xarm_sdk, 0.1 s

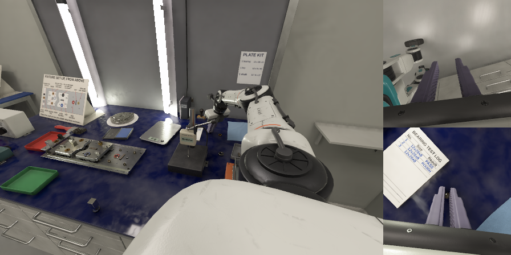R 287 -864 24, 27 -24 -93, -67 -74 0, 11. L 351 238 204, 0 0 -100, 100 -3 0, 35. Base. Head -69 32. Camera 103 -84 530, 31 -79 -52, -93 -36 0
right.set_servo_cartesian([287.0, -863.6, 24.0, -179.8, -21.2, -42.1])
right.set_gripper_position(70)
left.set_servo_cartesian([350.9, 237.9, 204.1, 179.8, 0.1, 88.5])
left.set_gripper_position(233)
base.move(0.0, 0.0, 0.0)
head.move(-68.7, 31.6)

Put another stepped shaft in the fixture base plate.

right.set_servo_cartesian([287.9, -863.3, 37.0, -179.8, -21.2, -42.2])
right.set_gripper_position(50)
base.move(0.1, 0.0, 0.0)
head.move(-68.5, 31.6)
